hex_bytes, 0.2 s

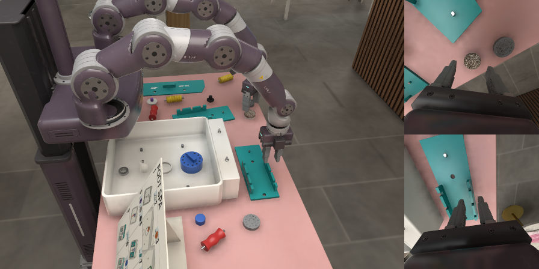R 232 777 775, -1 100 0, 99 1 13, 30. L 202 790 1099, 0 100 0, 62 0 79, 68. Base. Camera 1637, 0 66 75, 100 0 0

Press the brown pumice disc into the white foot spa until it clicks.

7FC7FF812800800800AD780480980B800800800474800800800
